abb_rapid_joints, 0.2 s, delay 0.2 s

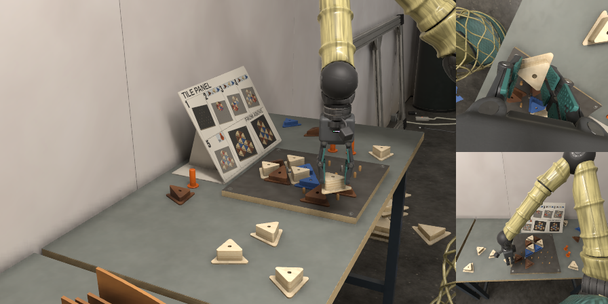R joints 144 26 26 131 -61 -40 7, 549 -156 126, -1 1 -100, 83 -56 -1, 46. Torso joints 662. Base. Camera 1225 820 625, -35 -87 -35, -92 38 -3
MoveAbsJ [143.7,25.6,25.6,130.7,-61.3,-39.9,6.9], vmax, fine, tool0;
g_MoveTo 45.7;
Set_torso [661.9];
Set_base [0.0,0.0,0.0];

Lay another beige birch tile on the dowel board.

MoveAbsJ [145.9,30.6,19.2,137.6,-70.6,-38.0,0.8], vmax, fine, tool0;
g_MoveTo 34.1;
Set_base [0.1,0.0,0.0];
